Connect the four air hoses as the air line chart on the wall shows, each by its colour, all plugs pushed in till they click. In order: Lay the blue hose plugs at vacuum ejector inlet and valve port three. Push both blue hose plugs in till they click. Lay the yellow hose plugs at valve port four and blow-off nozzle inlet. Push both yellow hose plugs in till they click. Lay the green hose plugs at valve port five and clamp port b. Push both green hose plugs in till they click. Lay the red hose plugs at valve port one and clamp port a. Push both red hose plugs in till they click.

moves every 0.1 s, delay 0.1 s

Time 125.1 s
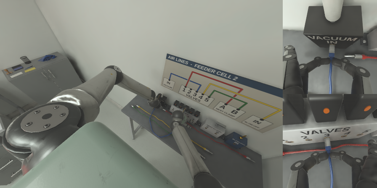C548 R583691355542584535575490434001t500488629i523594636m500507631r477593636e559625248 L536690392526583549579511440001t500513629i523407637m500494630r477409638e461576356

Ri500502499 L500498497t500489493i500499499m500517488r500502502
Rr500502499 Lt500488493m500518488r500503502
Rt500503498i500502499m500496497r500502498 Lt500491494i500498499m500513491r500499499
Rt500499499i500504497m500502499r500504496 Lt500498497i500495496m500502496r500492494
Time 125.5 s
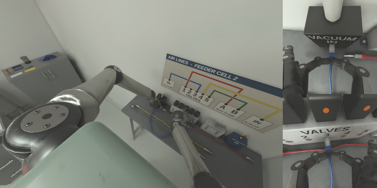C548 R583691355542584535575490434001t500488629i523596635m500507631r477596635e559625248 L536690392526583549579511440001t500513629i523406636m500494631r477412640e461576356

Rt500495499i500506495m500508499r500506495 Lt500504500i500492494m500492500r500487491
Rt500494500m500509500r500506495 Lt500505500i500493494m500489500r500489492
Rt500495500m500508500 Lt500505500i500496497m500489500r500492494
Ri500502498m500504500 Lt500503500i500497497m500494501
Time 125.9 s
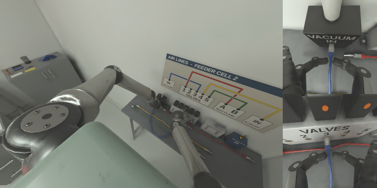C548 R583691355542584535575489434014t500483629i523601630m500515631r477602630e559625248 L536690392526583549579511440014t500517629i523398630m500485630r477399631e461576357

Rt500499500m500501500 Lt500501500i500499499m500498500
Lm500501500
R500496498i500502498 L500497499m500501500
R500493497 L499493497
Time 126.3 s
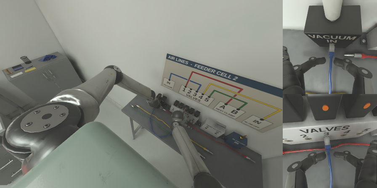C548 R583691355542584535575490434016t500482629i523601631m500516631r477602629e559625247 L536690392526583549579511440017t500518629i523397629m500484630r477398629e461576356

R499487494 L496486495
R498480491 L493480492
R498475484 L487475491
R499472478500501500500 L480472489
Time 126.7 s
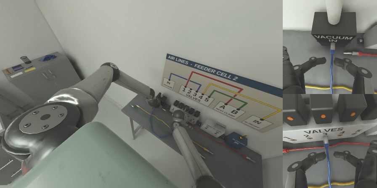C548 R582683351542584535575490434016t500482629i523601631m500516631r477602629e562627243 L533683389527583549579511440016t500518629i523397629m500484630r477398629e455571358

R501474473500502500500 L476473491500498500500
R502479470500504500500t500499500m500501500 L476479492500495500500t500501500m500499500
R506486471500508500500 L479487495500491500500
R511491474499512500500 L482493499500487500500
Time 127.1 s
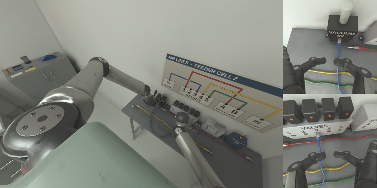C548 R583674340544583533570490430017t500482629i523601631m500517631r477602629e573628237 L523674387523583551583510446017t500518629i523397629m500483631r477398629e445566359

R515496477499515500500t500499500m500501500 L485498501499484501500t500501500m500499500
R516500478500517500500 L487501502500483501500
R517502479500518500500t500498500m500502500 L488502501500482500500t500502500m500498500
R517502480499518500500t500499500m500501500 L488503500500482500500t500501500m500499500
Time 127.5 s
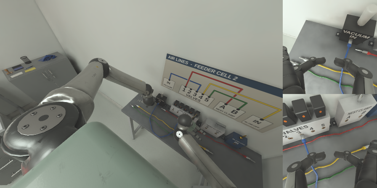C548 R589674330551584521552490415019t500481629i523601631m500518631r477602629e581623238 L516674388510583555594510468019t500519629i523397629m500482631r477398629e447569359

R516501480499517499500t500498500m500502500 L488502502500482500500t500502500m500498500
R517501479500517499500t500499500m500501500 L488502502500482501500t500501500m500499500
R518501479500518500500t500498501m500502500 L489502501500481501500t500502500m500498500
R518501479500518501500t500499501m500501500e511494499 L489502501500481500500t500501500m500499500
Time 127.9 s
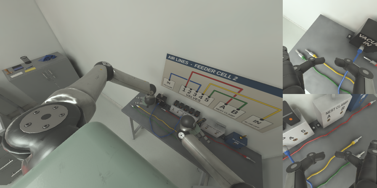C548 R596675321555583507528490405022t500480629i523601631m500519631r477602629e588618241 L511675389495583555599510494022t500520629i523397629m500481631r477398629e452573358

R517501479500518500500t500497500m500502499e509496497 L489502502500482500500t500503500m500498500
R516502478499517500500t500499500m500500499e507497497 L488502501500482501500t500501500m500499500
R515502479499517500500t500497500m500502500 L489501500500482501500t500503500m500498500
R515502479500517500500t500499500m500501500 L489502500500482500500t500501500m500499500e519503498
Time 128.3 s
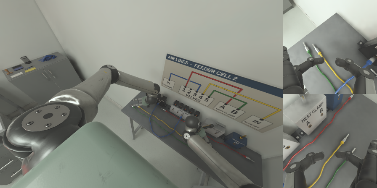C548 R603677312555583492502489401025t500478629i523601631m500520630r477602629e593616240 L505677390480584551597510521025t500522629i523397629m500479631r477398629e458576357

R516504479500516500500t500498500m500503500 L487504501500483500500t500502500m500498500e518499499
R518509479500515500500m500502500e499506491 L485507501500484500500e517498499
R517516480500514500500e493511490 L483513502500485501500e515499499
R516520481500512500500 L482517503500487500500e512503498
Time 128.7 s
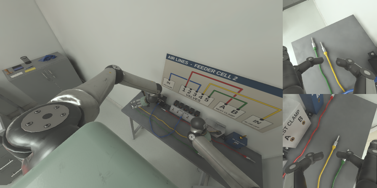C548 R610681303552583480479490403029t500476629i523601631m500523630r477602629e593617236 L499680391468584545589510544029t500524629i523397629m500477631r477398629e464575357

R513521483500510500500 L481520503500490500500e506508497
R511520485500508500500 L482521502500492500500
R507516488500505500500 L486517502500494500500
R503510492500503500500 L491511501500497500500
